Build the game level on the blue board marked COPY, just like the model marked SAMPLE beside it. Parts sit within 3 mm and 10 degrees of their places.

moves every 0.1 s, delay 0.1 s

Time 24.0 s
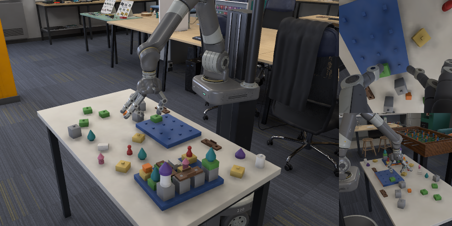C525 R476644575500600500405500468060t500457676i530623659m500540678r470625657e535512622

R492499480499517500500
R491499481499517500500
R490499481500517500500
R490500481500517501500
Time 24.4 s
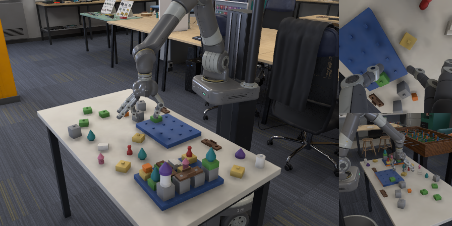C525 R472644567501600500400501495060t500457676i530623659m500540678r470625657e532515616

R491500481500517501500
R491500481499517500500
R491503481499516500500
R491507482500514501500
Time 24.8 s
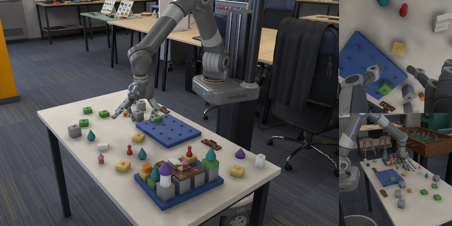C525 R468644558501600500402501521060t500457676i530623659m500540678r470625657e530519610

R493511484500510500500
R495514488500505500500
R497514494
R499512497
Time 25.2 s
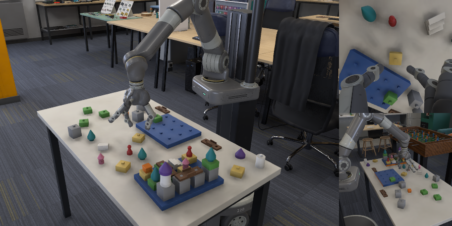C525 R465649551501600500407501537060t500457676i530623659m500540678r470625657e527524603

R500509499
hold
hold
hold
